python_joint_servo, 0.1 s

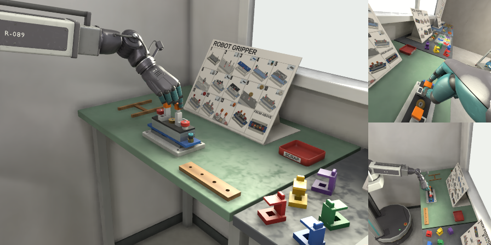R joints 24 79 42 -42 -58 107, 575 -343 140, 39 -12 -91, -29 -96 1, 0, tips 15 38 121, 16 63 122, 7 33 70, -8 28 64, -17 31 57. Torso joints 708. Base. Camera -315 -1002 529, 75 54 -38, 58 -81 0
arm.servo_j([0.418, 1.374, 0.042, -0.725, -1.013, 1.873])
arm.gripper.move(0.000)
arm.move_thumb(0.015, 0.038, 0.121)
arm.move_index(0.016, 0.063, 0.122)
arm.move_middle(0.007, 0.033, 0.070)
arm.move_ring(-0.008, 0.028, 0.064)
arm.move_little(-0.017, 0.031, 0.057)
torso.move(0.708)
base.move(0.000, 0.000, 0.000)

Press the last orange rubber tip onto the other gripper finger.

arm.servo_j([0.420, 1.365, 0.043, -0.728, -1.005, 1.879])
arm.move_thumb(0.018, 0.060, 0.111)
arm.move_index(0.020, 0.040, 0.115)
